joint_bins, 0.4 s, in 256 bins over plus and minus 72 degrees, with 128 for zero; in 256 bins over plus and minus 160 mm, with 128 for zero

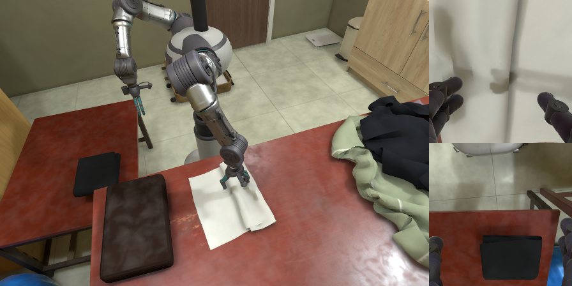R joints 129 -11 48 99 -45 -46 -15, 273 40 861, 0 0 -100, 0 100 0, 83, tips 0 -50 96, 8 49 97, -8 49 97. L joints 148 48 -79 113 59 -29 43, 29 475 799, 0 0 -100, 100 0 0, 56, tips 0 34 96, 8 -33 97, -8 -33 97. Torso joints 259. Camera 167 888 1472, -14 -66 -74, -95 29 -8

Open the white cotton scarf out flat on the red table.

128 128 128 128 128 128 128 255 128 128 128 128 128 128 128 128 128 128 138 136 124 131 138 125 171 128 128 128 128 128 128 128 128 128 128
